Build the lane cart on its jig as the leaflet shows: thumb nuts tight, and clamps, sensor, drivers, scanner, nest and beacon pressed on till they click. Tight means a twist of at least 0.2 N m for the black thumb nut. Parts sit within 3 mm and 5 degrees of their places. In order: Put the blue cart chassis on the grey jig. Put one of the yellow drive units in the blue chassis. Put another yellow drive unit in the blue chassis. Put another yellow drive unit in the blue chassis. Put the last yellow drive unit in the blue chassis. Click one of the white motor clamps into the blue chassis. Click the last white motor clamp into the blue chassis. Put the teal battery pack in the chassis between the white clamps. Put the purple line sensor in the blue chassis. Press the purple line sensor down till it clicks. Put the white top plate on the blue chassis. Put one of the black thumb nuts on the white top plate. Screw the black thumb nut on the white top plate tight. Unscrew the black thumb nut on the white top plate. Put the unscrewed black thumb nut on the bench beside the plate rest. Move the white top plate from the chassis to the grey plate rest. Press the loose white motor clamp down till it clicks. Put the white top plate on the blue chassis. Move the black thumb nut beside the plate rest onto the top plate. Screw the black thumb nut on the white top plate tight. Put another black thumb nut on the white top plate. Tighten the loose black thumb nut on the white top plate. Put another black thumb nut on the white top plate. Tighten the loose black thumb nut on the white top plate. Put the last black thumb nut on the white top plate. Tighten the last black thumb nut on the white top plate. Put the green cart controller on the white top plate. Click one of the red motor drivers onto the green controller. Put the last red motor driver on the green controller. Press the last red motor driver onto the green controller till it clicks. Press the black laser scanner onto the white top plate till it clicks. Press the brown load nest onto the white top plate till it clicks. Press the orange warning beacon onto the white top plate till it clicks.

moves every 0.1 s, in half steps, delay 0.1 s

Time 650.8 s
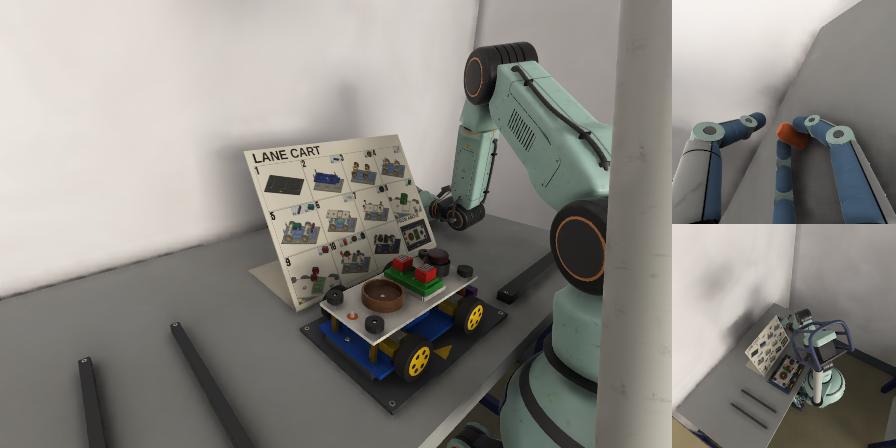C521 R554576511453515587508599487030t500468646i517510648m485508647e577486425

hold
hold
hold
Ri504502500m496502499
hold
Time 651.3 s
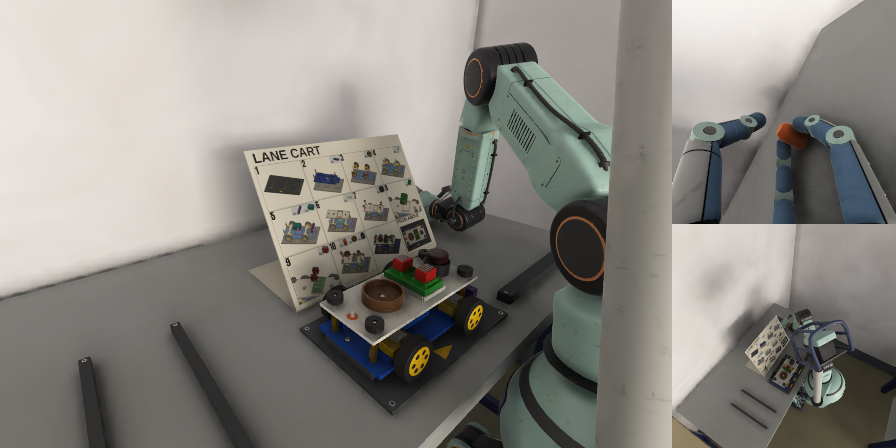C521 R554576511453514587507599488030t500468646i518510648m485509647e577487425

hold
Ri504502499m495503500
Ri503502499m495503500
Ri503502499m495503500
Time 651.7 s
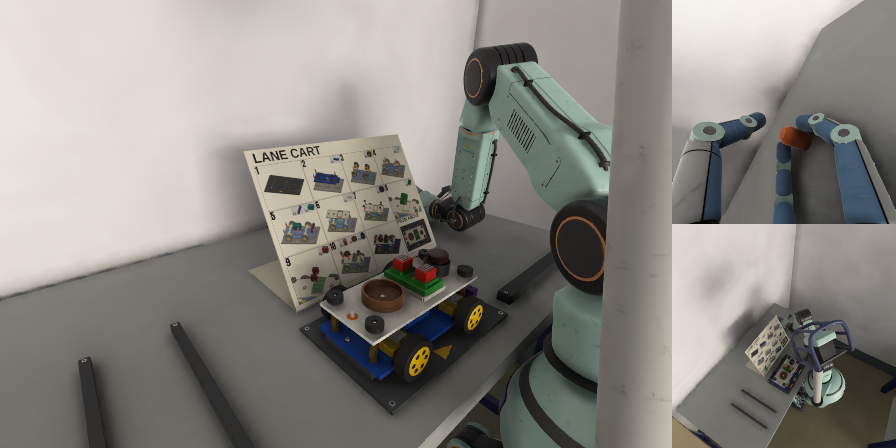C521 R554576511453514587507599488038t500468646i522512648m480511646e577487425

hold
hold
hold
R507486487t500496500i507504499m493505500
R513472476
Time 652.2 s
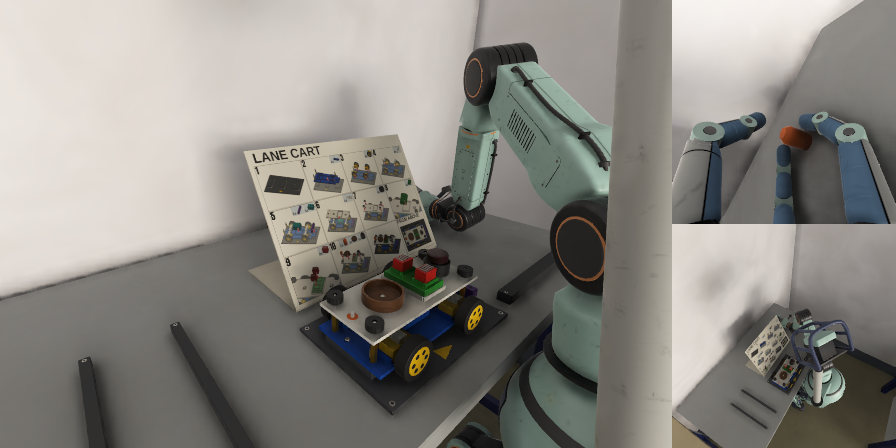C521 R554576511453514587507599488042t500468646i524514647m476514646e577487425

R514462474494500499500
R512456480487500493500i503502500
R506452489476500487500m499500500
R500452498467498483500
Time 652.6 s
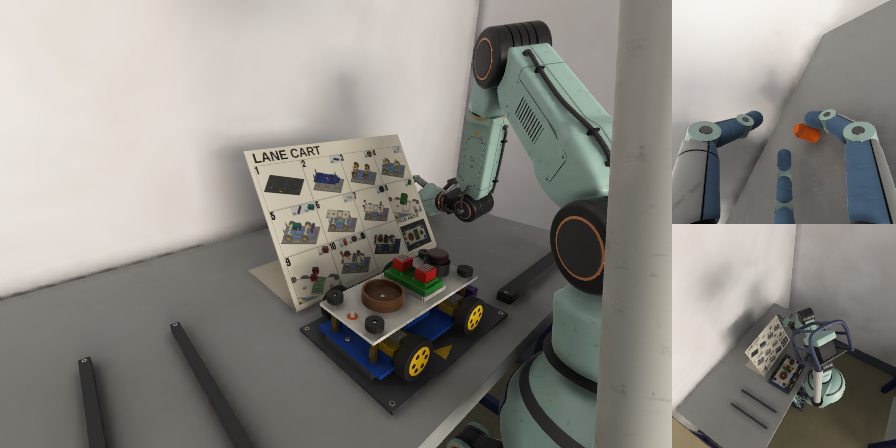C521 R557569506453519586509598483055t500464646i531518646m469518646e579477419

R497454504461498480500
R494456507456500476500
R494462507456500476500
R498470510464500478500
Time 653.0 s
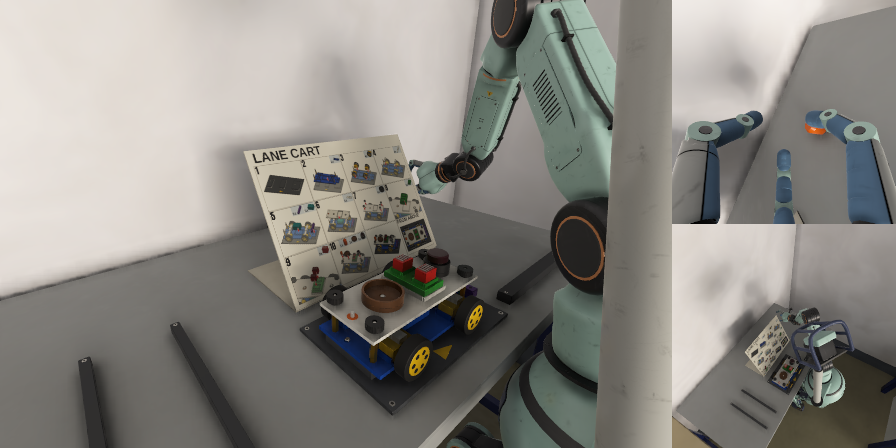C521 R556560506457548576523587457056t500464646i531518646m469518646e578463403

R500482510471502482500
R496488511475500484500
R494488511472500486500
R494492511472500486500
